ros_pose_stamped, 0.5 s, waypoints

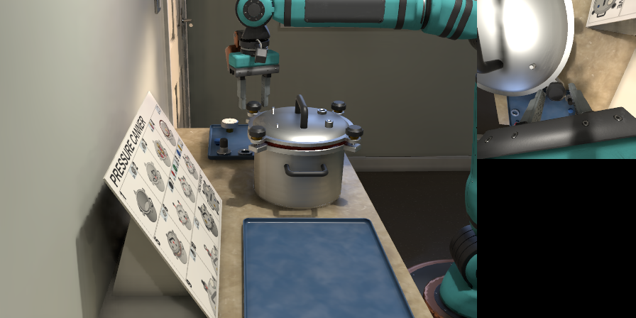R 669 -100 1050, 0 0 -100, 96 28 0, 47. Camera 820 1115 1439, -9 -91 -40, -100 9 0
pose: {position: {x: 0.6690, y: -0.1004, z: 1.0503}, orientation: {x: -0.598, y: -0.801, z: 0.000, w: 0.001}}
gripper: {position: 0.0470}

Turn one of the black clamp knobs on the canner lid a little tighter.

pose: {position: {x: 0.6690, y: -0.1004, z: 1.0502}, orientation: {x: -0.621, y: -0.784, z: -0.003, w: 0.000}}
gripper: {position: 0.0262}
